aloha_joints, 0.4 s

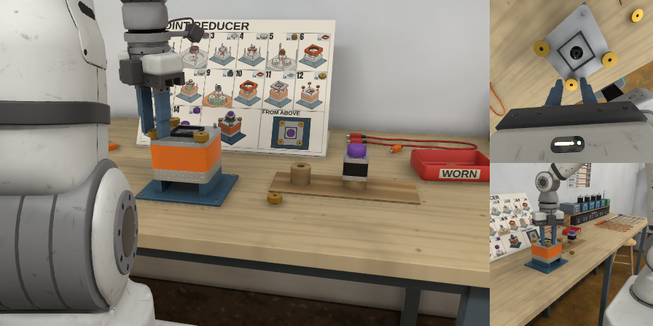R joints -13 9 120 -1 52 -136, 461 87 121, 0 -1 -100, -52 -86 1, 32. Torso joints 405. Base. Camera -222 -220 334, 91 21 -35, 22 -97 -1
[-0.219, 0.150, 2.093, -0.010, 0.901, -2.374, 0.29, 0.405, 0.000, 0.000, 0.000]

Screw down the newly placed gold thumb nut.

[-0.214, 0.150, 2.094, -0.001, 0.899, -2.822, 0.29, 0.405, 0.000, 0.000, 0.000]
